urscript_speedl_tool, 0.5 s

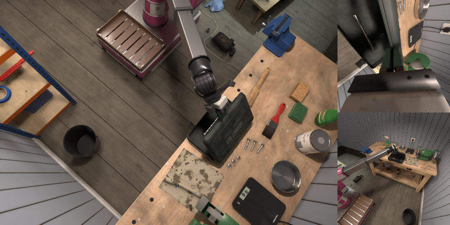R 315 897 249, 54 71 -45, 54 -71 -45, 5. Camera 1081, 9 96 27, 100 -9 0

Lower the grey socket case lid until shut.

speedl(in_tool([0.000, -0.038, 0.001, -0.20, -0.01, 0.02]), a=5)
rq_move(255)
